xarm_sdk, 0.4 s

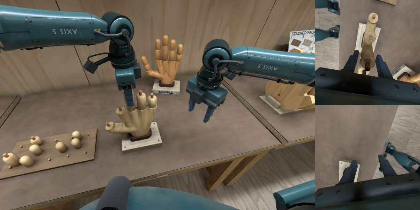R 399 -240 201, 0 0 -100, -91 -42 0, 56. L 478 -14 254, 0 0 -100, 100 -1 0, 45. Base. Camera 110 -20 557, 70 -17 -69, -24 -97 0
right.set_servo_cartesian([399.5, -239.6, 201.2, 179.9, 0.2, -64.9])
right.set_gripper_position(431)
left.set_servo_cartesian([478.2, -13.7, 254.1, 180.0, 0.0, 89.2])
left.set_gripper_position(346)
base.move(0.0, 0.0, 0.0)

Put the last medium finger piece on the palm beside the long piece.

right.set_servo_cartesian([399.4, -239.6, 201.4, 179.9, 0.2, -64.9])
left.set_servo_cartesian([478.1, -13.7, 273.1, 180.0, 0.1, 89.2])
base.move(0.1, 0.2, 0.0)
